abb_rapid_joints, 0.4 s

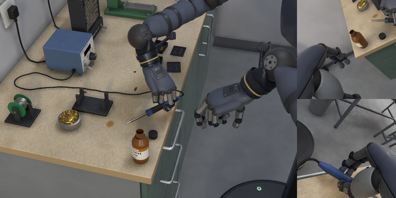R joints -2 44 -10 102 80 -84 -81, 359 -279 60, 0 0 -100, -9 100 0, 12, tips 15 33 124, 24 60 125, 6 60 125, -10 40 60, -21 40 54. L joints 55 26 -83 132 27 -87 62, 360 -21 203, 0 0 -100, -82 58 0, 62, tips 15 -8 125, 23 -85 126, 6 -85 126, -10 -40 66, -21 -39 60. Torso joints 857. Camera 861 527 941, -36 -65 -67, -87 49 -1
T_ROB_R: MoveAbsJ [-1.8,44.4,-10.2,102.4,79.7,-83.8,-81.4], vmax, fine, tool0;
T_ROB_R: g_MoveTo 12.0;
T_ROB_R: Set_thumb [15.1,33.3,124.0];
T_ROB_R: Set_index [23.9,60.2,125.3];
T_ROB_R: Set_middle [6.2,60.5,125.3];
T_ROB_R: Set_ring [-9.6,39.7,59.7];
T_ROB_R: Set_little [-20.9,39.9,53.8];
T_ROB_L: MoveAbsJ [55.1,26.4,-82.9,132.3,27.3,-86.7,62.0], vmax, fine, tool0;
T_ROB_L: g_MoveTo 61.7;
T_ROB_L: Set_thumb [15.3,-8.4,124.6];
T_ROB_L: Set_index [23.4,-85.4,125.9];
T_ROB_L: Set_middle [6.5,-85.0,125.7];
T_ROB_L: Set_ring [-9.8,-40.3,65.9];
T_ROB_L: Set_little [-21.1,-38.9,59.6];
Set_torso [857.3];

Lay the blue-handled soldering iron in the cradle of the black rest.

T_ROB_R: MoveAbsJ [-1.7,45.5,-9.3,104.6,80.8,-85.0,-79.4], vmax, fine, tool0;
T_ROB_R: g_MoveTo 0.0;
T_ROB_R: Set_thumb [16.6,47.0,119.9];
T_ROB_R: Set_index [23.0,54.5,123.6];
T_ROB_R: Set_middle [6.3,53.9,122.6];
T_ROB_R: Set_ring [-10.5,41.5,56.7];
T_ROB_R: Set_little [-21.2,41.1,51.4];
T_ROB_L: g_MoveTo 62.1;
T_ROB_L: Set_thumb [15.4,-8.2,124.6];
T_ROB_L: Set_index [23.4,-85.6,125.9];
T_ROB_L: Set_middle [6.5,-85.2,125.7];
T_ROB_L: Set_ring [-9.8,-40.4,65.9];
T_ROB_L: Set_little [-21.3,-39.3,59.2];
